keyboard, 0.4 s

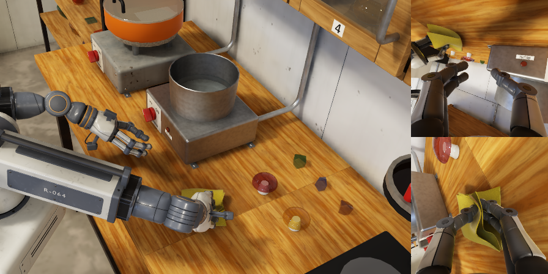R 69 937 774, 31 71 63, -1 67 -74, 0, tips 0 -10 146, 12 4 148, -12 4 146. L -117 849 925, 86 50 1, -12 19 98, 40, tips 0 29 146, 12 -28 146, -12 -28 147. Camera 967, 4 66 75, 100 -6 0

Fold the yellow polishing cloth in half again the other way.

R> d1 r3 s3 thumb 0 -21 7 index 0 23 6 middle 0 20 5
